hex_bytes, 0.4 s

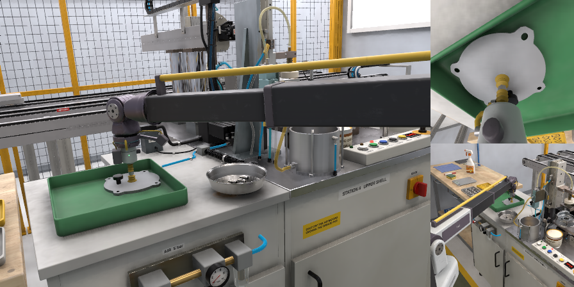R -241 327 899, 0 100 0, 25 0 -97, 0. Camera 338, -1 26 97, 100 6 0

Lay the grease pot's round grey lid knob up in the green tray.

7FE7FD810800800800000
